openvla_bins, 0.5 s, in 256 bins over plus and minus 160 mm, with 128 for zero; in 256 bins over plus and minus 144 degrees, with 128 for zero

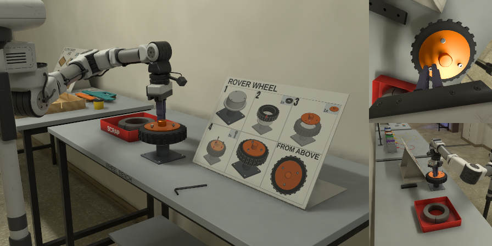R -78 -14 1306, 2 97 25, -30 25 -92, 9. Base. Camera 438, 0 -97 -25

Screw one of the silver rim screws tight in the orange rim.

128 128 128 129 181 142 1 128 128 128
